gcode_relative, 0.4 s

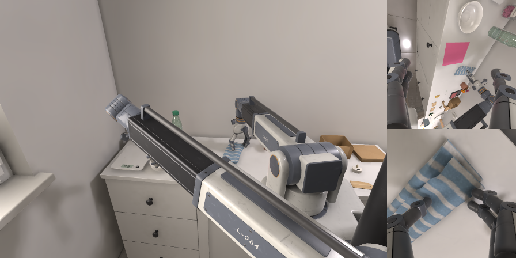R 210 -719 819, 2 1 -100, -79 -62 -2, 62, tips 0 -41 145, 12 40 147, -12 34 147. L 521 -327 1039, -21 -52 -83, 23 -85 47, 126, tips 0 75 145, 12 -74 147, -12 -74 147. Camera 242 363 1478, 18 -87 -46, -98 -18 -5

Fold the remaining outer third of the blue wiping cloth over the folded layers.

T1 G91 G1 X3.1 Y2.6 Z0.3 A0.0 B0.0 C0.0 S69.4
T1 M100 (thumb) 0.0 -1.8 0.0
T1 M100 (index) 0.0 3.9 -0.2
T1 M100 (middle) 0.0 4.6 -0.1
